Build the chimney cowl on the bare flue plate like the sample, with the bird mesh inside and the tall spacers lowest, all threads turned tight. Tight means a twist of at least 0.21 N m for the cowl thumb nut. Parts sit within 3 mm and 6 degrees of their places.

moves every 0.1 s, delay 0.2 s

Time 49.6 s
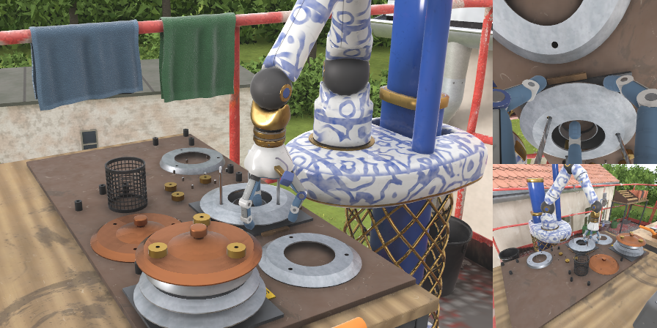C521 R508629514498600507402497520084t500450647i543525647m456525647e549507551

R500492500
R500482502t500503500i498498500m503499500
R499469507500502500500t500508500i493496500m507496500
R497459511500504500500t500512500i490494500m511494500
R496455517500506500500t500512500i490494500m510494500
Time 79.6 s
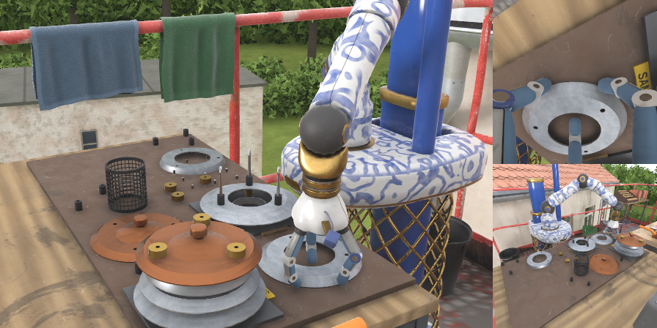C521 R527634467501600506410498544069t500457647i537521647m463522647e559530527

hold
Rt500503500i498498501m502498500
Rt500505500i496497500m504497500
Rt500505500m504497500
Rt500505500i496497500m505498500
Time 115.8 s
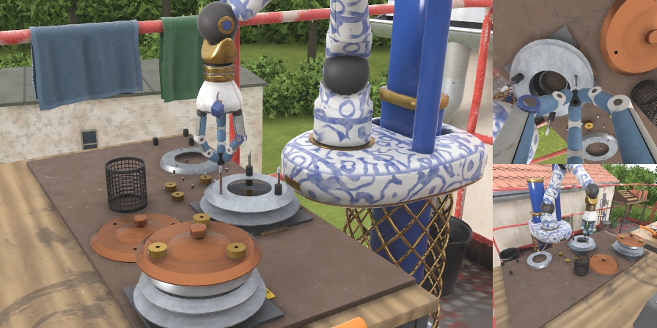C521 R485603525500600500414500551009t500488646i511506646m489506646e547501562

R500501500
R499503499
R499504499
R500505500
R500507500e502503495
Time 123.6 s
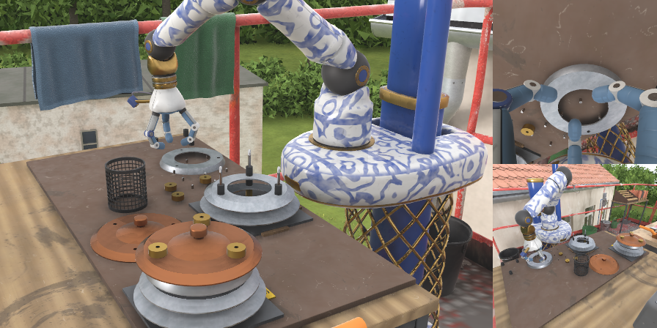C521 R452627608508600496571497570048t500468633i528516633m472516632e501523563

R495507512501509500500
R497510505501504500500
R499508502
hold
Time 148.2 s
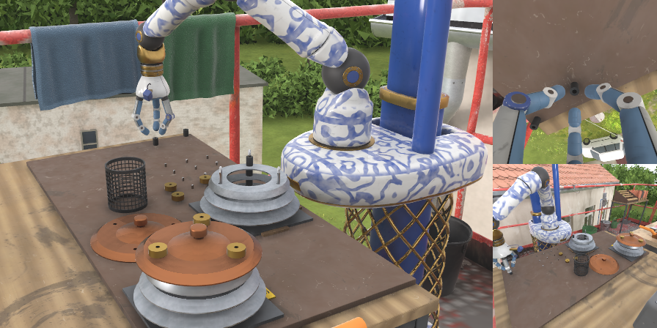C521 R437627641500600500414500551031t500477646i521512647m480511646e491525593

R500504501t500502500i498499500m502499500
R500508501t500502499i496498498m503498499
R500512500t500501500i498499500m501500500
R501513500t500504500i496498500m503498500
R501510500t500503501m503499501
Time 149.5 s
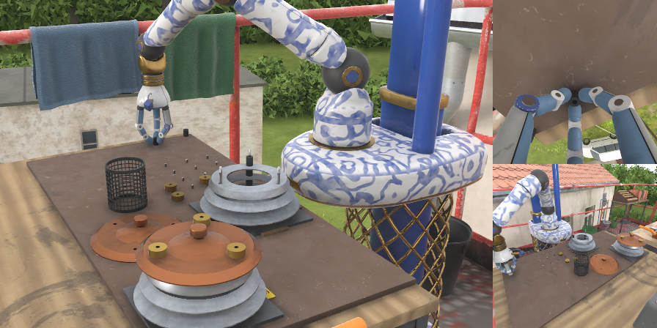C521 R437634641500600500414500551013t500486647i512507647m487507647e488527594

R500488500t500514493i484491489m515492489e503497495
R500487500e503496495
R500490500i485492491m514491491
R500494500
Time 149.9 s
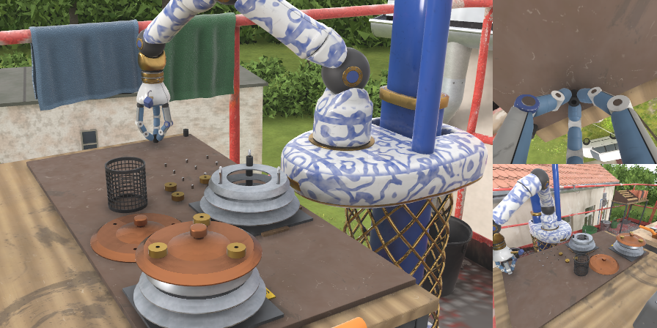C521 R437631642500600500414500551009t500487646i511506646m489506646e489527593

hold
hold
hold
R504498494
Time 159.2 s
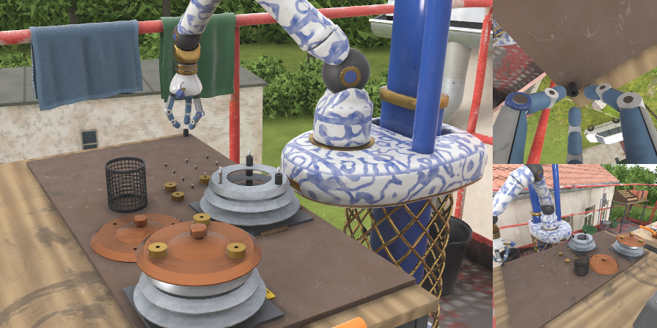C521 R456630661495599509419491557027t500479646i519511645m482510646e497517601

R500506500t500502501i499499502m501499502
Rt500505500i497498500m504498500
Rt500505500i496497500m504498500
Rt500505500i496497500m505497500
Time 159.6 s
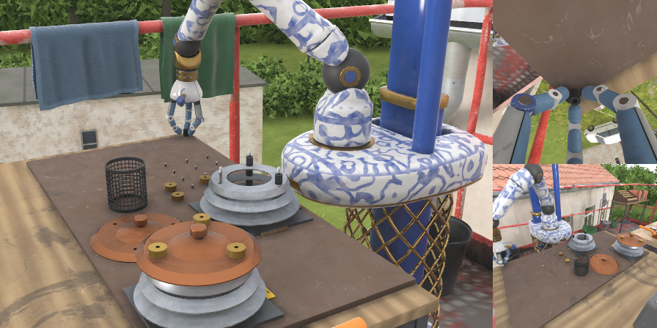C521 R456633660495599509419491558019t500483647i516509647m485508647e495519601

Rt500505500i496498500m504498500
Rt500502499i498499499m502499499
R500499500t500506496i492495495m508495494
R500494500t500510494i486492491m514492491
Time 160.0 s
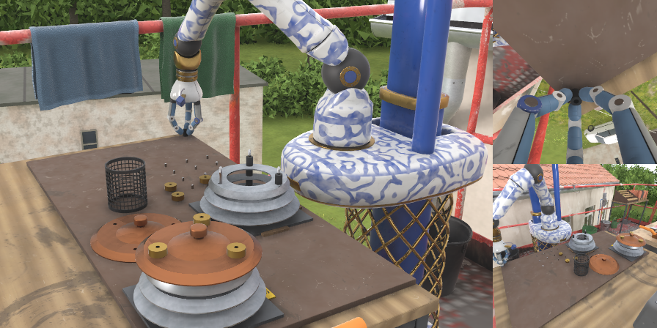C521 R456633660495599509419491558011t500488647i513508647m488507648e495519601

R500489500t500513493i484491490m516491490
R500488500t500512494
R500489500m515493491
hold
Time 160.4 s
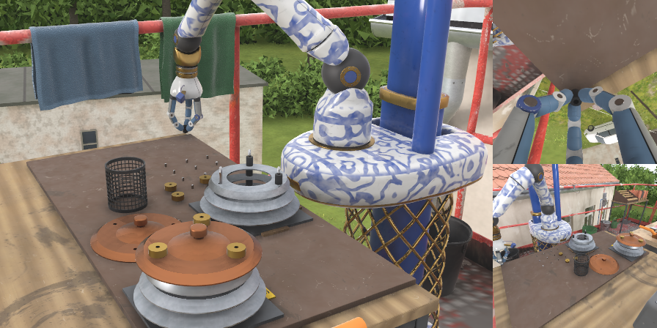C521 R456630660495599509419490557008t500489646i512507646m490505646e496518601

R500498500i485490490
hold
hold
R502498493
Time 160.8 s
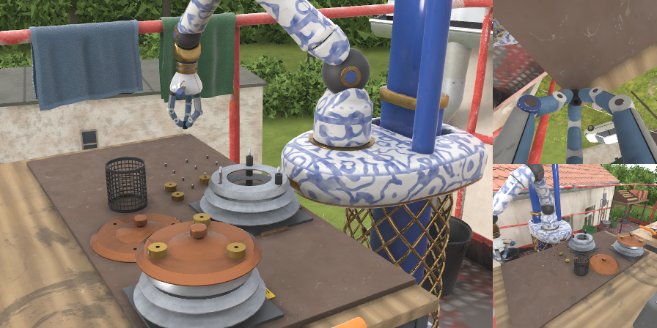C521 R456628660495599509419491557008t500489646i512507646m490505646e497517600

R504496483
R507493470500499500500
R510492458
R511490451499499500500
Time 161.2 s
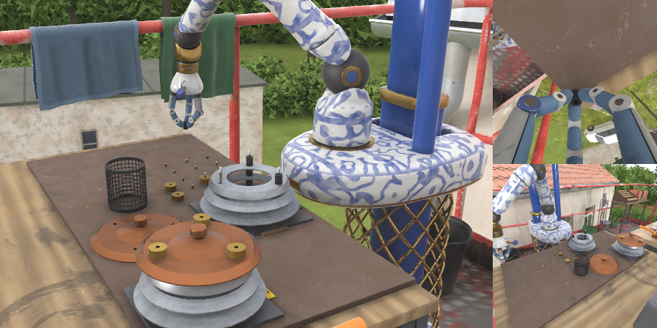C521 R457627655495599509419490557008t500489646i512507646m490505646e499515598

R512490449499499499500
R512490449499499499500m516494491e527486474
R512490448499499499500e529487476
R512490448499499499500e530488480
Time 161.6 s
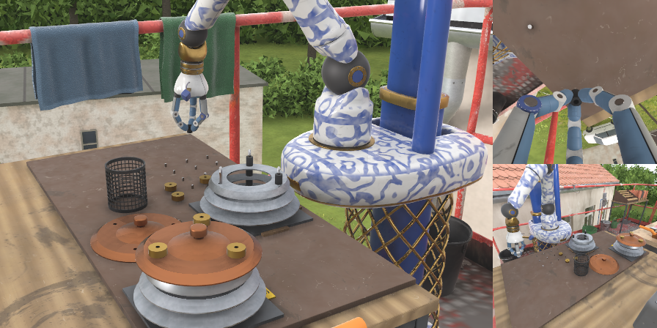C521 R461623636494599509418490556008t500489646i512507646m490505646e510507587

R512490449498499499500e531490483
R512490449e531491486
R512490449499499499500
R512490449
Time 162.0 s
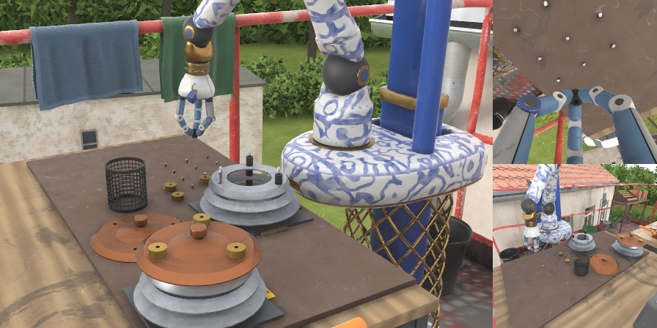C521 R467618610494600507417491555008t500489646i512507646m490506646e524502577

R512489449499499499500
R512489449
R512490449499499499500e521497493
R512490449e519499492
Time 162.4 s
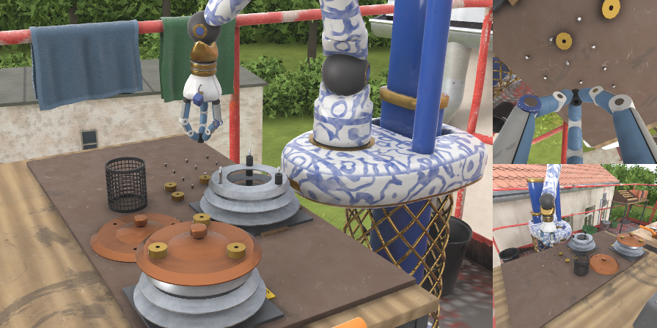C521 R472613587494600507416492554008t500489646i512507646m490506646e537499574

R512489449499499499500e517500493
R511489449498498500500e514501492
R511489449
R511489449499499499500
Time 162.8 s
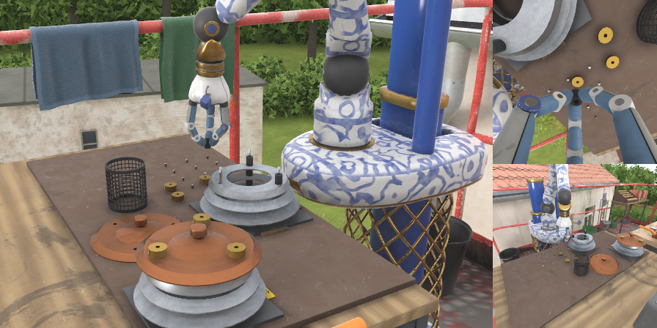C521 R477608567495600506416492553008t500489646i512507646m490506646e546498570

R511489449499499499500
R511490451
R510490454499499500500
R508493462
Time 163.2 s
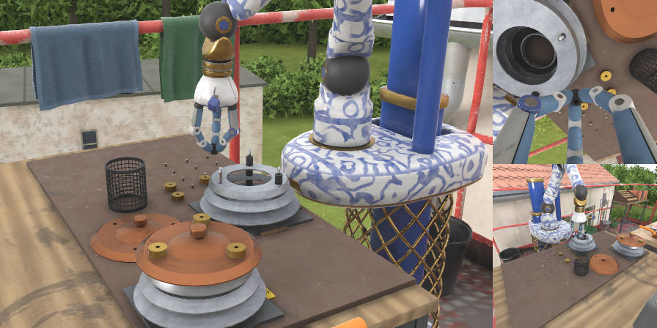C521 R482603541495600505414493551008t500489646i512507646m490506646e551500564

R506497473
R503502485
R501507494
R500506499
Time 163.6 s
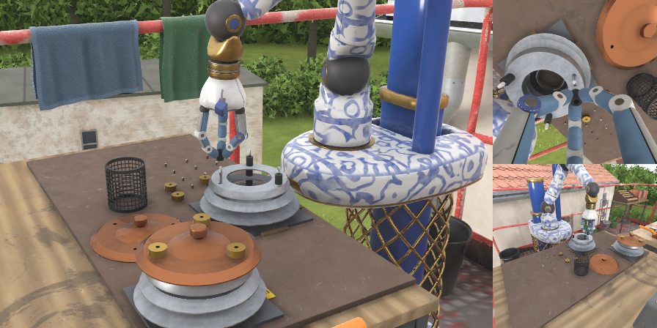C521 R486601526494600505414493551008t500489646i512507646m490506646e554502558

R500502501499499500500
hold
hold
R500500500
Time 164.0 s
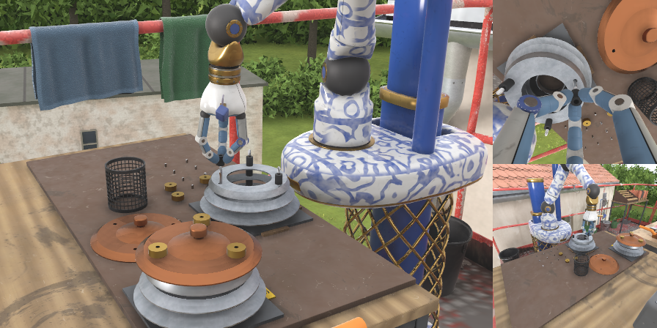C521 R486603525495600504414493550008t500489646i512507646m490506646e554503557

R499501500
R499502500i483491490m515494492
R500504500
R500507500
R500510500
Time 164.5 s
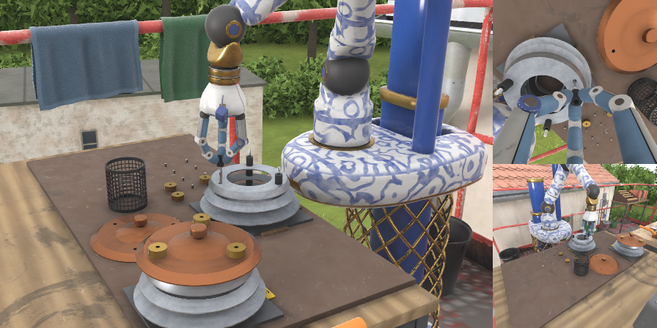C521 R485603525495600504414494550008t500489646i512507646m490506646e554503556

R500514500
R500517500t500508496i488493493m512496494
R500514500t500503499i496497498m504498498
R500509500t500499500i501500500m499500500
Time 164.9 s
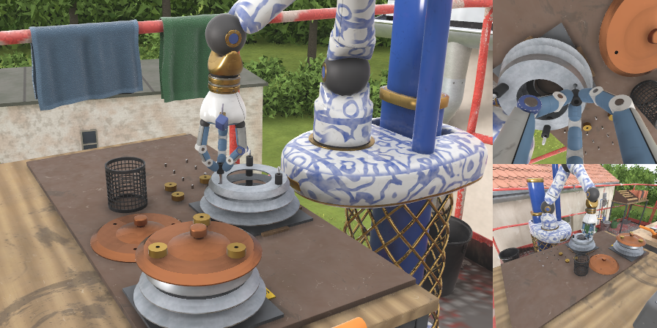C521 R486608525495600504414494550008t500489646i512507646m490506646e553505554

R500504500t500499500i501501500m499501500
Rt500498500i501501500m499501500
Rt500498500i502501500m498501500
Rt500494500i505503500m495503500
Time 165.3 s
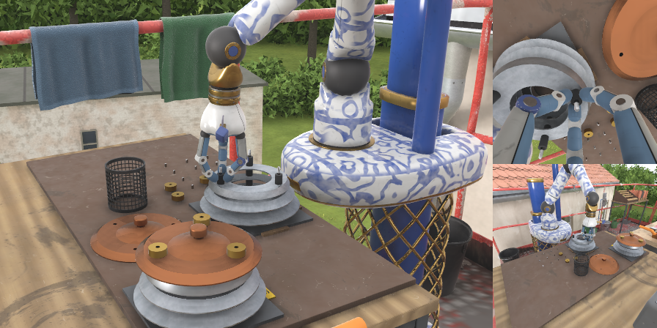C521 R486613525495600504414494550012t500487646i514508646m488506646e552506552

Rt500493500i506503500m494504500
Rt500494500i503502500
Rm497502500
R500498500t500496500i502501500m496502500
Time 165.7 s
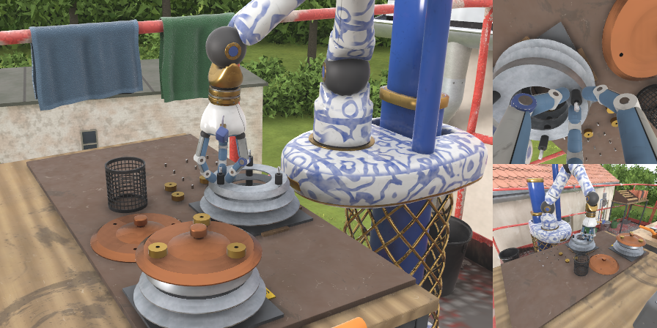C521 R486613525495600504414494550022t500482646i518510646m484509646e552506552

R500492500t500491500i507504500m492504500e504499501
R499485501t500486500i512506500m488507500
R498478501t500484500i515508500m485508500
R493475503500498500500t500483500i516509500m484509500
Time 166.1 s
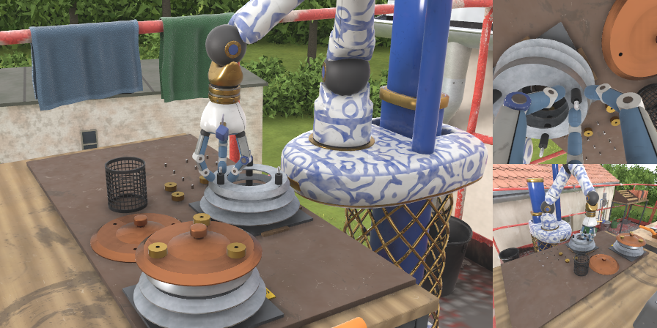C521 R485611525495600504414494550032t500475646i521512646m479512646e552506552

R486482506500495499500t500483500i516509500m484509500
R477492509500492499500t500482500i516510500m484510500
R466497512500489499500t500487500i512507500m488507500
R459500515500486499500t500492500
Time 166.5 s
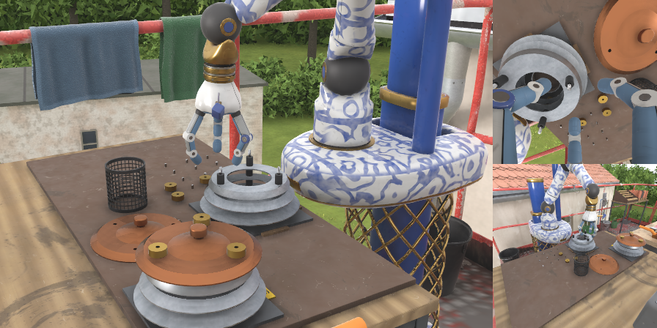C521 R483603526494600503412494548068t500457647i536521647m464521646e552503556

R454502516500484499500
R454504516499484499500
R454505517499485499500m499501500
R455504517499485499500
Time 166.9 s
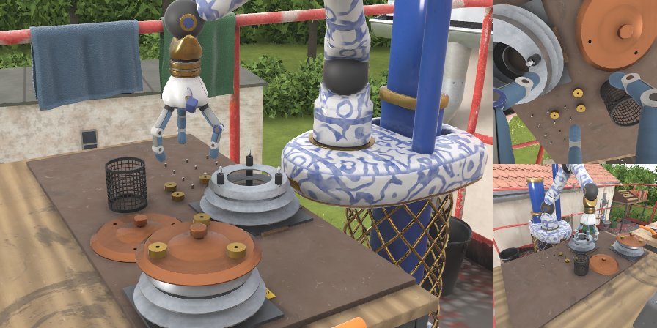C521 R465602533497600503404496528100t500441647i550529647m450529647e539507554

R457504516499485499500
R461504515499486500500
R469505512499489500500
R478506508500493500500
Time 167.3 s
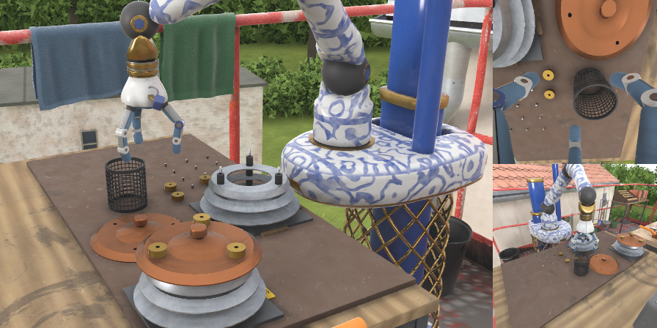C521 R445605540500600501400500504101t500441647i550529647m449529647e522514553

R488508503500496501500
R497508501
R500504500
hold
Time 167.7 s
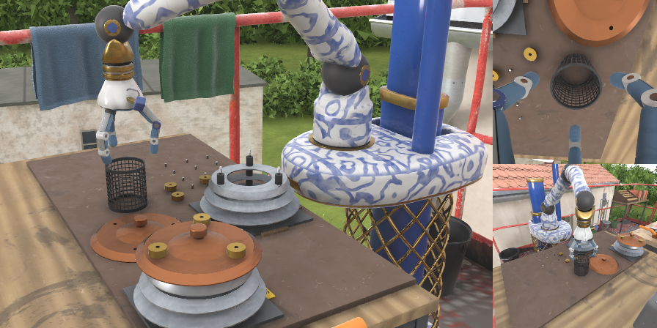C521 R435608544500600500400500492101t500441647i550529647m449530647e512520555

R500500500
hold
R500501500t500501500m501499500
R500505500i499500500e500504496
R500510500t500504500i497498500m503498500
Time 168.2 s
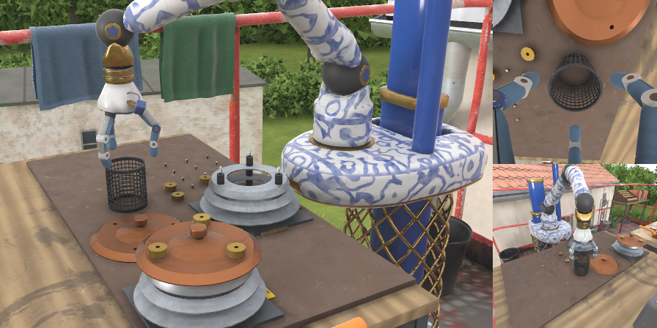C521 R435609544500600500400500492101t500441647i550529647m449529647e512520554

R500513500i496498500m504498500
R500514500t500499500i499500500m501500500
R500510500t500503500i496498500m504498500
R500506500i496497500m504497500
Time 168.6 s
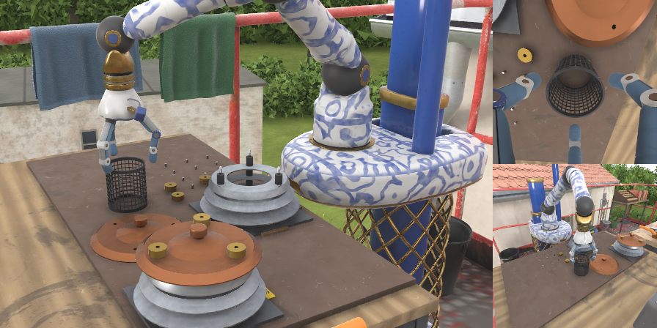C521 R435613544500600500400500492096t500444647i548528647m452528647e512522553

Rt500504500m504497500
Rt500503500i496497500m504497500
Rt500503500i496498500m504498500
Rt500504500i496498500m504498500
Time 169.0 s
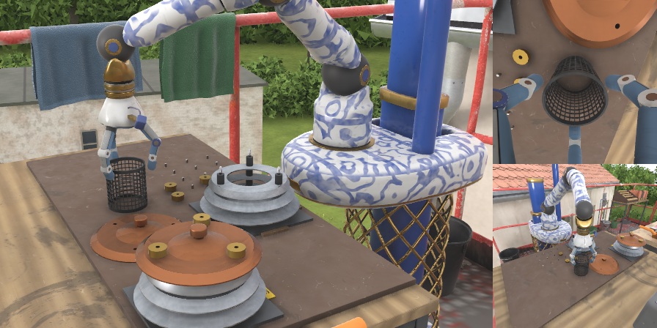C521 R435616544500600500400500492088t500447647i544525647m455526647e511523552

Rt500505500i496498500m504498500
Rt500505500i500501500m501500500
Rt500501500i499500500m501500500
Rt500503499i494496499m506497499
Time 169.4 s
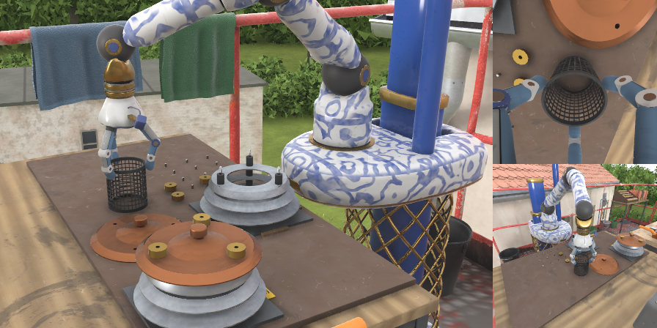C521 R435616544500600500400500492081t500450647i542524647m458524647e511523552

Rt500507499i489493498m511494498
Rt500509499i487492498m513492498
R500498500m512493498
R501492500
R505483500i488494498
R514475499
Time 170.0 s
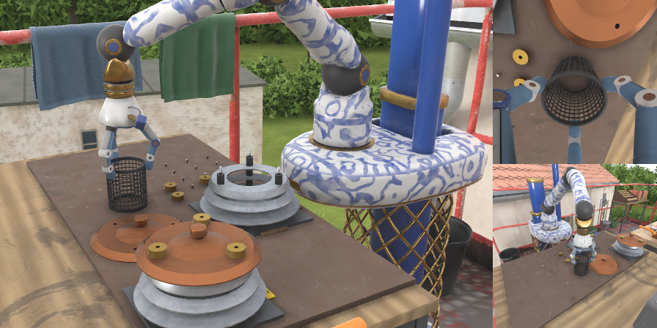C521 R435616544500600500400500492078t500452646i541523646m460523646e511523552

R525471496
R536472494
R543474493500500499500
R545475493
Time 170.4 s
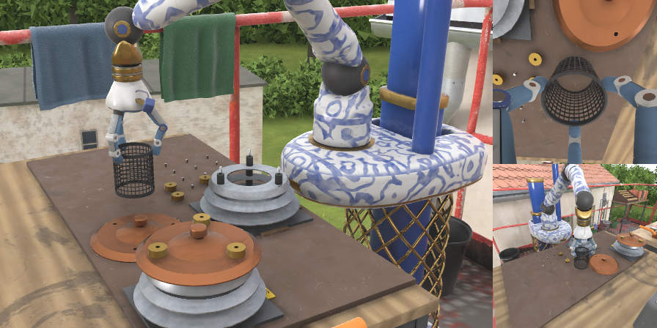C521 R441606543499600500400499492078t500452646i541523646m460523646e518516555

R545476494e537477516
R545476493
R546476493
R546477493
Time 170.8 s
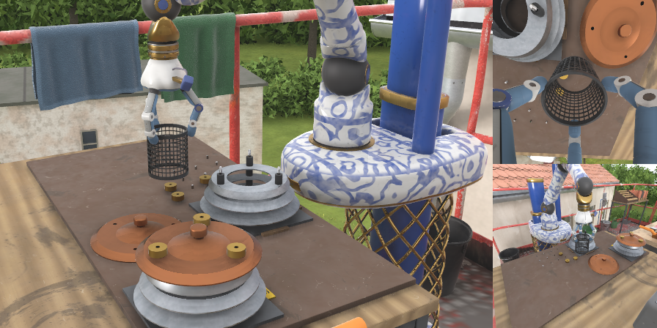C521 R460594540499600500400499492078t500452646i541523646m460523646e535504561

R546480493
R547488493
R545496493
R538503494
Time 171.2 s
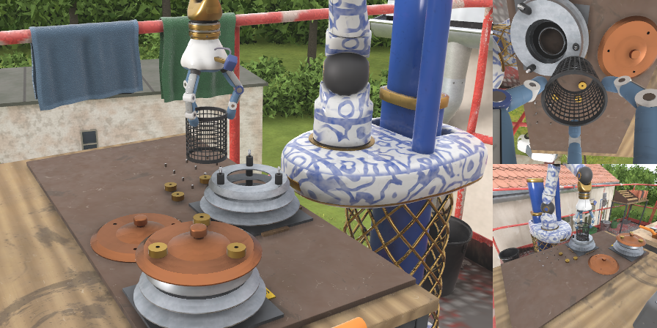C521 R480584536499600500400499492078t500452646i541523646m460523646e548496576

R529508495501500499500
R518515497
R509520498
R503517499
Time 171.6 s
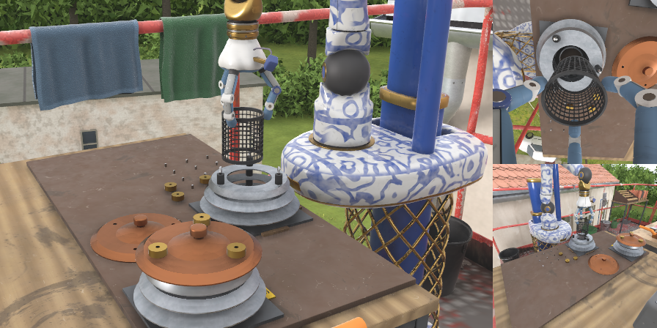C521 R497585533499600500400499492078t500452646i541523646m460523646e551493589

R500511500
R500505501
hold
hold
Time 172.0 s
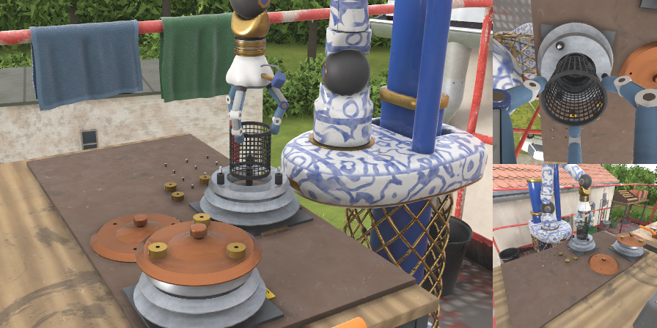C521 R500593533500600501400500492078t500452646i541523646m460523646e551494585

hold
R499504499
R499509499499500500500
R500515500
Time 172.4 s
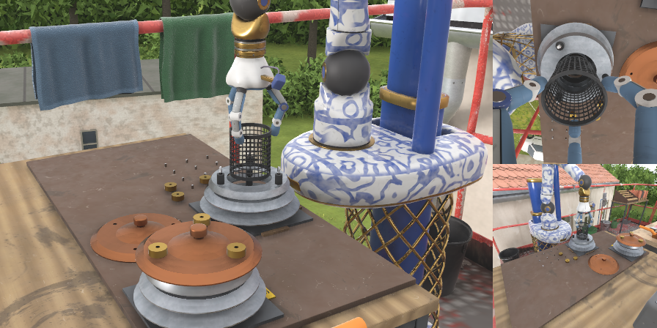C521 R500593533500600500400500492078t500452646i541523646m460523646e551494585

R500520501
R500522500
R500522499
R500520500e501505481
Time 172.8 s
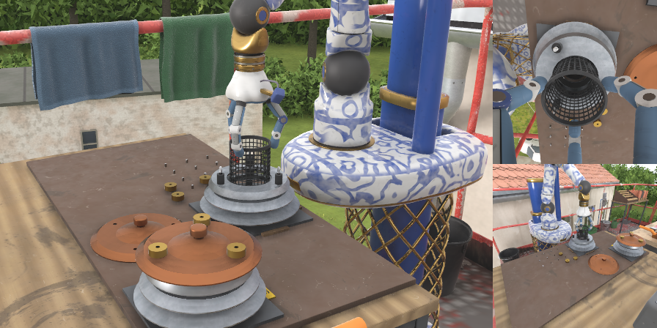C521 R499601533500600500400500492078t500452646i541523646m460523646e551494581

R500517500
R500515500
R499513500
R500509500
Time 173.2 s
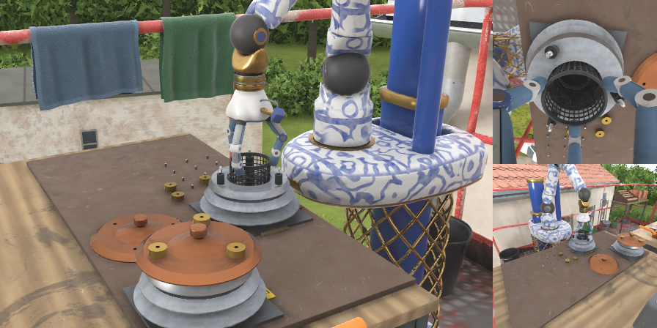C521 R499610533500600500400500492078t500452646i541523646m460523646e551496573

R500506500
R500503500
hold
hold
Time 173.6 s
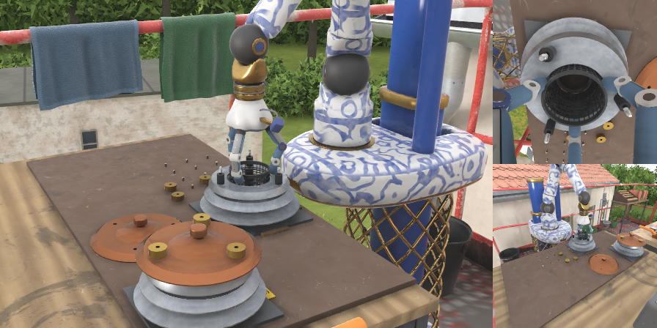C521 R499614533500600500400500492078t500452646i541523646m460523646e550498569

Rt500507499i491495499m509496499
Rt500502500i497498500m503499500
Rt500499500i501500500m499500500
Ri501501500m499500500
Rt500498500i501501500m498501500
Rt500498500i502501500m498501500
Rt500494500i505503500m495503500
Rt500496500m495503500
Rt500497500
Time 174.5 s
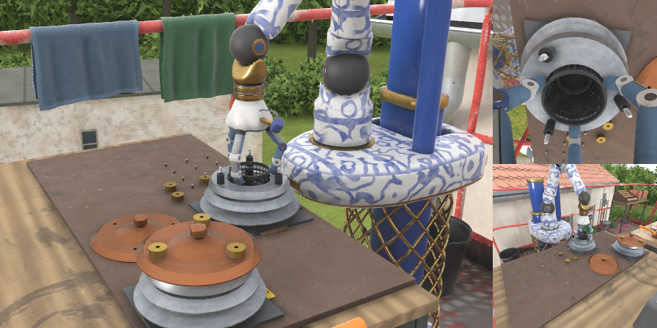C521 R499614533500600500400500492084t500449647i543525647m457524646e550498569

hold
Rm499501500
R500499500
R500497500
R500490500
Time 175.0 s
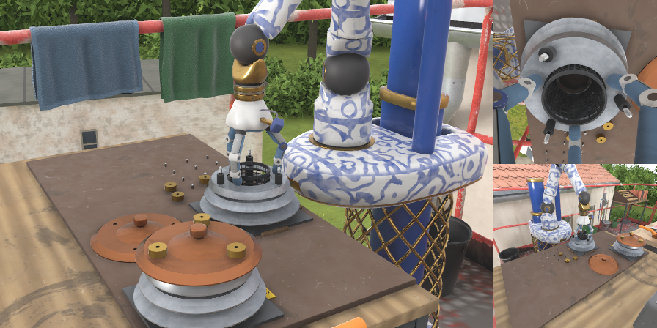C521 R499614533500600500400500492093t500445647i547527647m453527646e550498569

R497483499t500503500i497499500m503499500
R489480495t500509500i493496500m508496500
R480481490t500512500i490494500m511494500
R468485483500499500500t500512500i490494500m510494500
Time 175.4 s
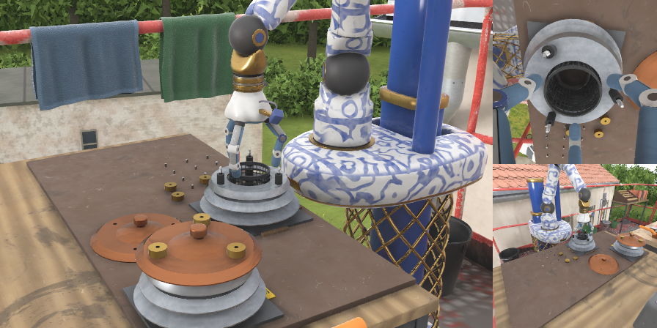C521 R498608532500600500400499492090t500447647i546526647m454527646e551497572

R458490478500498500500t500512500i490494500m510494500
R453497476t500512500i490494500m510494500
R453504476500499500500t500507500i493496500m507496500
R454513477t500504499i494497499m505497499
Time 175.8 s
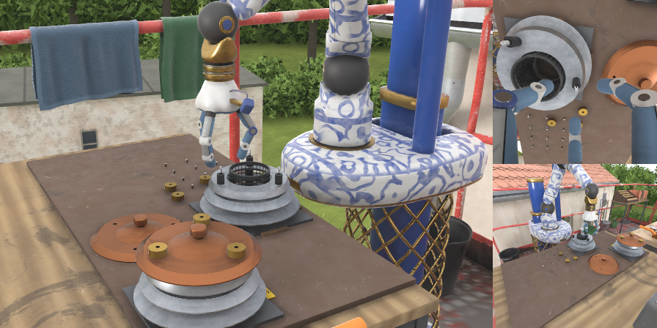C521 R483603524500600500400500490061t500462647i534519647m466520647e546500564

R456520477499499501500t500502500i498499500m501499500
R458524478499498501500t500501500m501499500e468534472
R459526479t500504499i495497499m505497499
R464524482499499501500t500502500i498499500m501499500
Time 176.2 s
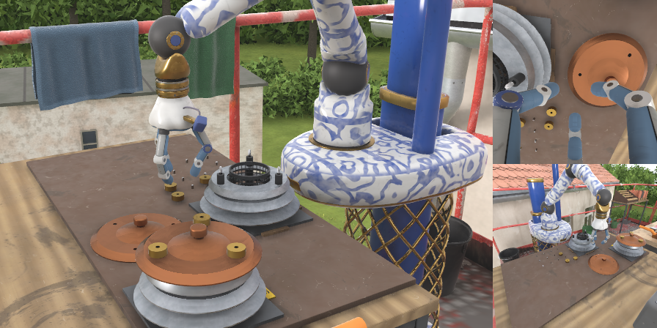C521 R463609514501600501401501489048t500469646i528516646m472516646e532513548

R472521486i498499500m502499500
R484516491t500504499i495497498m505497498
R494512496t500501500i498499500m501499500
R499506499t500499501i501501501m499500501
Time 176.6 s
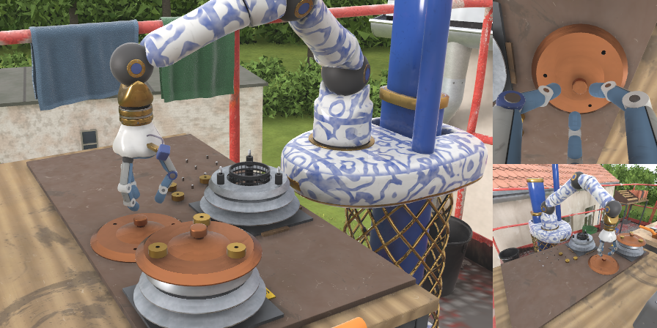C521 R449620507501600501401501487043t500471646i525515646m474515646e519528540

R500502500
hold
hold
R500504501t500501500i499499500m501500500
R500509501t500504500i497498500m503499500
